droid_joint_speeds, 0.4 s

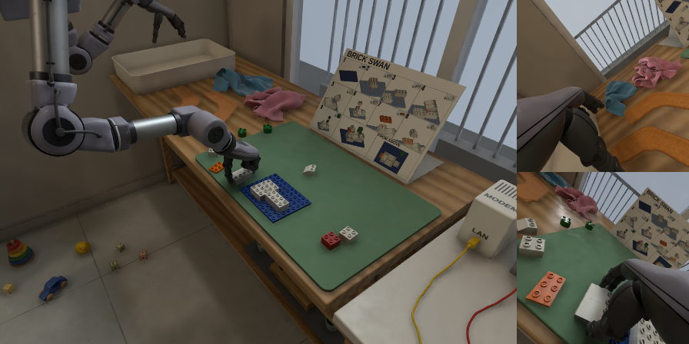R joints -27 20 108 19 -43 -1, 327 -351 28, 0 0 -100, 99 12 0, 57, tips 15 9 125, 24 81 125, 5 82 125, -12 43 55, -28 40 51. L joints -1 3 135 3 -97 3, 414 279 262, 0 0 -100, -100 0 0, 96, tips 15 12 123, 26 -105 124, 5 -106 125, -16 -106 122, -40 -102 103. Torso joints 545. Base. Camera -88 -1041 631, 46 66 -60, 82 -57 -1

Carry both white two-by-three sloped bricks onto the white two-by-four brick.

[-0.03, 0.04, 0.09, -0.01, -0.05, 0.06, 0.56, 0.000, 0.000, 0.000, 0.000, 0.000, 0.000, 0.000, 0.000, 0.000, 0.000, 0.000, 0.000, 0.000, 0.000, 0.000, 0.00, 0.00, 0.00, 0.00, 0.00, 0.00, 0.00, 0.000, 0.000, 0.000, 0.000, 0.000, 0.000, 0.000, 0.000, 0.000, 0.000, 0.000, 0.000, 0.000, 0.000, 0.000, 0.000, 0.000, 0.000, 0.000]
